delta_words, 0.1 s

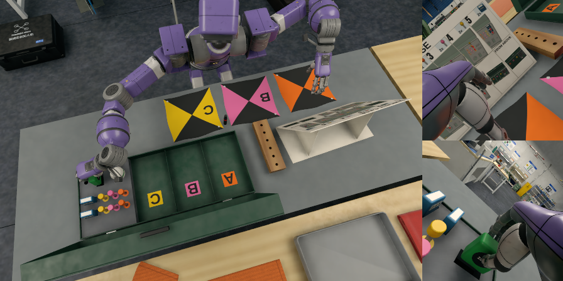R -507 916 220, -31 95 5, -91 -28 -30, 26, tips 15 25 124, 23 66 125, 6 65 125, -10 43 56. L 434 871 639, 0 100 0, -6 0 100, 96, tips 15 12 123, 21 -106 124, 4 -106 125, -13 -107 122. Base. Camera 1022, -2 93 38, 100 2 0

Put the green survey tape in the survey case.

R left 1 down 1 near 1 tipright 3 close 15t502521494i500491497m500491496r500500500 L right 0 B500500500
